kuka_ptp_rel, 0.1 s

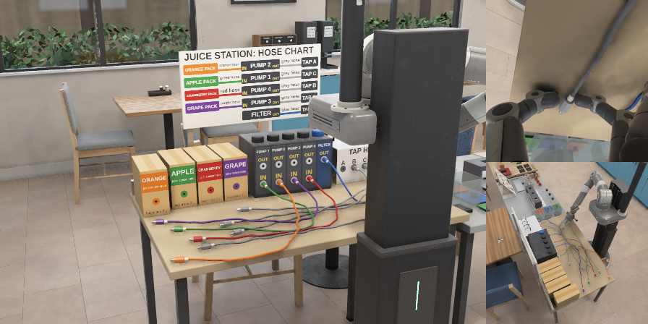R joints 112 94 41 128 -164 62 -3, 278 -294 806, 19 -19 -96, 89 46 9, 21, tips 0 -23 157, 30 125 157, 0 21 160, -30 125 157. Torso joints 980. Base. Camera -1181 764 1508, 92 -28 -29, -30 -96 -2

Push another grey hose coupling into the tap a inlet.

PTP_REL {A1 -0.04, A2 0.00, A3 0.02, A4 0.01, A5 0.00, A6 0.06, A7 0.01}
GRIP(21.5)
